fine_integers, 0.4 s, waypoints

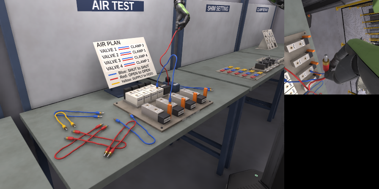R 495 -492 1275, 60 26 -76, -64 73 -25, 0, tips 20 43 124, 21 58 127, 6 33 91, -11 39 106. Base. Camera 1030 623 1361, -25 -88 -39, -96 27 0
49518,-49156,127502,-9579,22347,99,0,1985,4345,12397,2097,5836,12676,561,3335,9127,-1063,3912,10632,0,0,0

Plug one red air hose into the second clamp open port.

49550,-49160,130423,-9583,22347,84,0,1988,4840,12229,2090,5387,12518,574,3340,9146,-1085,3877,10609,3,0,4
